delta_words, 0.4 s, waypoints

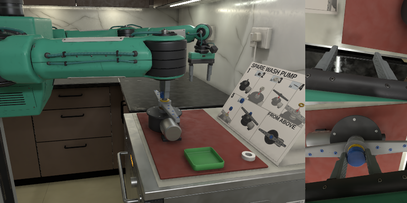R 51 271 938, 0 100 1, -30 -1 95, 37. L 223 241 1101, 0 100 0, -98 0 -19, 75. Base. Camera 425, 0 31 95, 100 -1 0

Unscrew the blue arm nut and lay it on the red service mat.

R right 2 up 2 near 1 ccw 51 close 37 L right 0 B500500500
